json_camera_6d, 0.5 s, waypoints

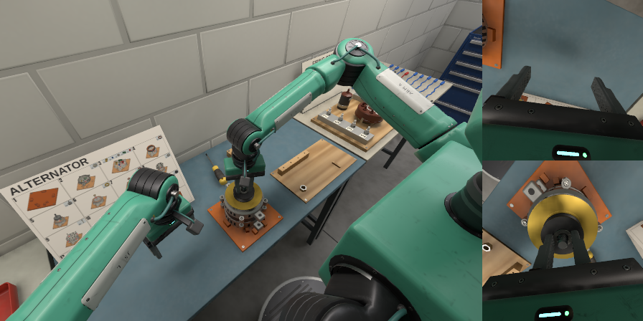R 9 86 702, 0 70 72, -99 12 -12, 27. L -171 201 580, -1 71 71, -66 53 -54, 96. Base. Camera 700, 1 -70 -71
{"right": {"position": [0.009, 0.086, 0.702], "rotation": [0.170, 0.708, -0.685, -0.985, 0.119, -0.121], "gripper": 0.027}, "left": {"position": [-0.171, 0.201, 0.580], "rotation": [0.755, 0.471, -0.457, -0.656, 0.526, -0.541], "gripper": 0.096}, "base": [0.000, 0.000, 0.000]}

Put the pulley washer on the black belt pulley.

{"right": {"position": [0.008, 0.085, 0.703], "rotation": [0.170, 0.707, -0.686, -0.985, 0.121, -0.120], "gripper": 0.042}, "left": {"position": [-0.171, 0.201, 0.580], "rotation": [0.755, 0.470, -0.457, -0.656, 0.526, -0.541], "gripper": 0.096}, "base": [0.000, 0.000, 0.000]}
